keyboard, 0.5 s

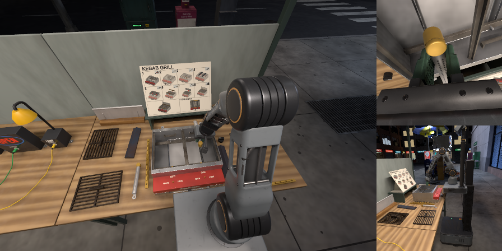R 63 630 433, -22 96 17, -97 -20 -13, 21. Base. Head -8 50. Camera 802, 0 77 64, 100 0 0

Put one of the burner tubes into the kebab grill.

> r1 s1 x21 B -85 0 0.1
